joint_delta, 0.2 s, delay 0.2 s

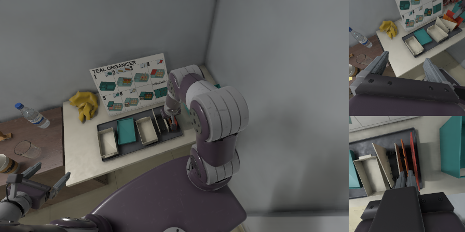R joints 9 18 84 60 98 0 -97, 436 -253 106, 30 -6 -95, -17 -98 1, 10. L joints 54 12 38 128 92 51 -18, 334 274 304, 66 -42 -63, -69 -67 -27, 94. Torso joints 880. Base. Head -30 59. Camera -1 -33 920, 45 -26 -86, -50 -87 0

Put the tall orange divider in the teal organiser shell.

R503610496396487505511500 B500500500
